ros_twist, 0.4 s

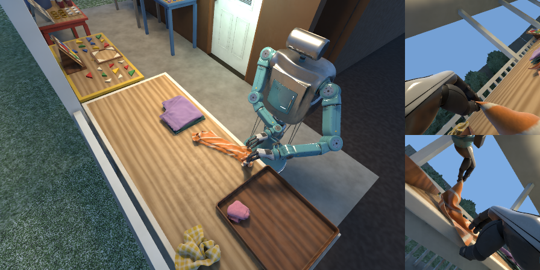R 461 90 809, 70 -15 -70, 68 -14 72, 43, tips 15 18 125, 21 76 126, 4 76 125. L 635 207 947, 63 -34 -70, -61 33 -72, 0, tips 12 -38 125, 21 -48 125, 9 -50 127. Base. Camera 1283 555 1970, -41 -49 -77, -80 60 4

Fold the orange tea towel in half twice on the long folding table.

right_twist: {linear: {x: 0.037, y: -0.010, z: 0.000}, angular: {x: 0.00, y: -0.01, z: -0.01}}
right_gripper: {position: 0.043}
right_thumb: {thumb_x: 0.000, thumb_y: 0.000, thumb_z: 0.000}
right_index: {index_x: 0.000, index_y: 0.000, index_z: 0.000}
right_middle: {middle_x: 0.000, middle_y: 0.000, middle_z: 0.000}
left_twist: {linear: {x: 0.000, y: 0.000, z: 0.000}, angular: {x: 0.00, y: 0.00, z: 0.00}}
left_gripper: {position: 0.000}
left_thumb: {thumb_x: 0.000, thumb_y: 0.000, thumb_z: 0.000}
left_index: {index_x: 0.000, index_y: 0.000, index_z: 0.000}
left_middle: {middle_x: 0.000, middle_y: 0.000, middle_z: 0.000}
cmd_vel: {linear: {x: 0.000, y: 0.000}, angular: {z: 0.000}}
